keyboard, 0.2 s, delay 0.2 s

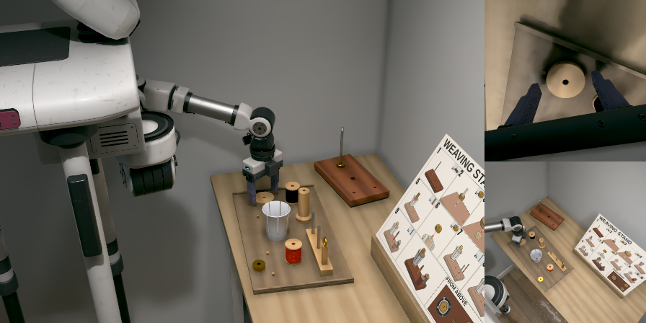R 23 981 1482, 0 100 0, 74 0 67, 74. Base. Camera 1857, -2 51 86, 100 4 0

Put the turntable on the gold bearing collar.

> d1 x1
